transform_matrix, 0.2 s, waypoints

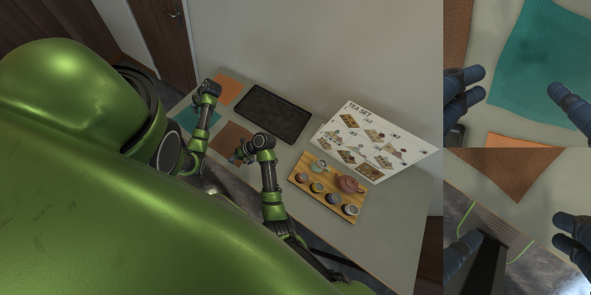R 357 122 117, 0 -1 -100, 68 -73 1, 68, tips 0 -44 145, 12 42 147, -12 42 147. L 455 465 151, 0 0 -100, -21 98 0, 60, tips 0 38 145, 12 -38 146, -12 -38 147. Base. Head 37 65. Camera 80 41 892, 33 25 -91, 61 -80 0
right matrix: 0.733 0.680 0.001 0.357 0.680 -0.733 -0.007 0.122 -0.004 0.006 -1.000 0.117; gripper: 0.068; thumb: 0.000 -0.044 0.145; index: 0.012 0.042 0.147; middle: -0.012 0.042 0.147
left matrix: -0.977 -0.213 -0.003 0.455 -0.213 0.977 -0.001 0.465 0.003 -0.001 -1.000 0.151; gripper: 0.060; thumb: 0.000 0.038 0.145; index: 0.012 -0.038 0.146; middle: -0.012 -0.038 0.147
base: 0.000 0.000 0.000
head: 0.651 1.140

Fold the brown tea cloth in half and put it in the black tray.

right matrix: 0.733 0.680 0.000 0.357 0.680 -0.733 -0.005 0.122 -0.003 0.004 -1.000 0.117; gripper: 0.069
left matrix: -0.977 -0.213 -0.003 0.456 -0.213 0.977 0.000 0.465 0.003 0.001 -1.000 0.152; thumb: 0.000 0.039 0.145
base: -0.020 0.042 0.001
